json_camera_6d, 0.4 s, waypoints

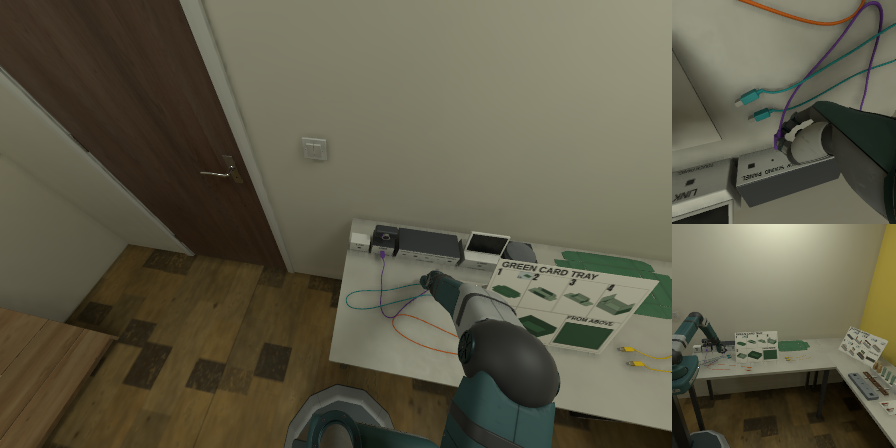R 384 183 856, 69 -26 67, -55 42 72, 0, tips 19 58 117, 24 75 125, 5 41 64. Base. Head 100 54. Camera 877, 0 -59 -81
{"arm": {"position": [0.384, 0.183, 0.856], "rotation": [0.469, 0.871, -0.149, -0.547, 0.419, 0.725], "gripper": 0.000, "thumb": [0.019, 0.058, 0.117], "index": [0.024, 0.075, 0.125], "middle": [0.005, 0.041, 0.064]}, "base": [0.000, 0.000, 0.000], "head": [1.745, 0.944]}

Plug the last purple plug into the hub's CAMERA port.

{"arm": {"position": [0.392, 0.172, 0.851], "rotation": [0.687, 0.682, -0.251, -0.445, 0.668, 0.597], "gripper": 0.000, "thumb": [0.021, 0.064, 0.113], "index": [0.023, 0.065, 0.123], "middle": [0.005, 0.041, 0.064]}, "base": [0.000, 0.000, 0.000], "head": [1.745, 0.944]}
